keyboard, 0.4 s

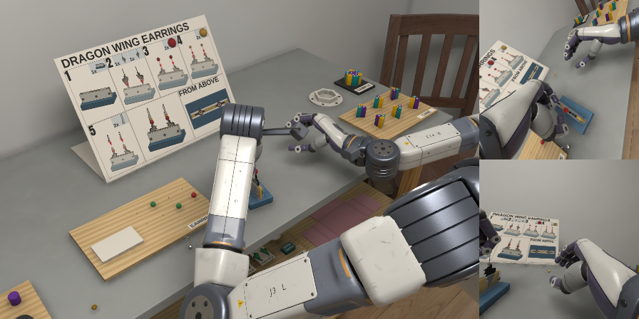R 127 645 941, -81 52 28, -19 -68 71, 30, tips 15 25 124, 21 69 125, 4 69 125, -12 70 122, -27 72 109. L 27 627 803, 0 100 8, -5 8 -100, 14, tips 17 -26 106, 17 -67 108, 7 -44 74, -10 -40 66, -21 -40 59. Base. Camera 715, 0 60 80, 100 0 0

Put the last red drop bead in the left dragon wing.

L> a29 r3 e13 little 0 1 2
